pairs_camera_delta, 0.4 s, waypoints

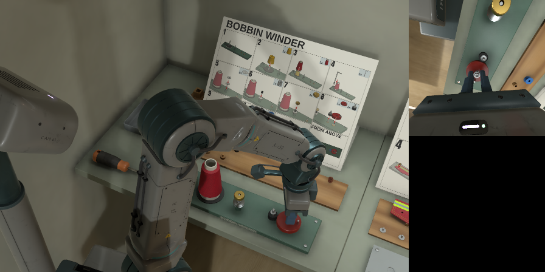R 199 184 1209, -1 70 71, 3 -71 70, 15. Base. Camera 1046, 1 -70 -72

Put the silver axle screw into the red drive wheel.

position x=+1 y=+0 z=+2 rotation rx=+0.0 ry=+0.1 rz=+0.0 grip=-5 | base forward=+0 left=+0 turn_left=+0.0
